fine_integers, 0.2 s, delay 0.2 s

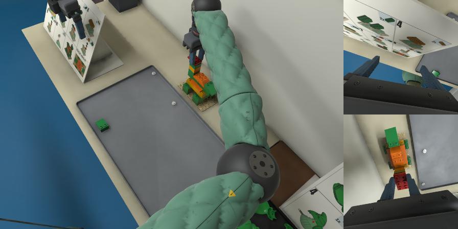R 934 96 938, 0 0 -100, -99 16 0, 31. L 671 466 996, 0 0 -100, 0 -100 0, 110. Camera 383 -284 1594, 41 35 -84, 71 -70 5
93449,9606,93756,20375,-23909,-35,3063,67075,46557,99638,31401,0,-34,11000

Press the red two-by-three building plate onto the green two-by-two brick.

93379,9629,92850,20341,-23912,-32,0,67042,46535,99669,31400,2,-43,11000
